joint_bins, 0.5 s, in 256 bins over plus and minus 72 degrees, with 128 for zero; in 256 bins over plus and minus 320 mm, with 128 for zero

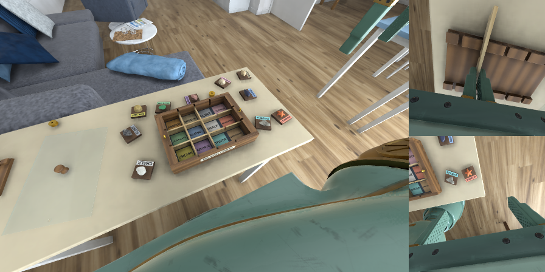R joints 41 129 -14 114 164 -110 46, 335 -461 1085, 0 0 -100, 0 -100 0, 110. L joints 98 65 -90 48 -120 101 128, 532 622 831, -1 1 -100, -7 -100 -1, 4. Torso joints 210. Base. Camera 186 -27 1226, 46 -20 -86, -40 -92 0

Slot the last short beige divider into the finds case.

128 128 128 128 128 128 128 255 136 129 126 131 123 137 125 1 128 128 128 128
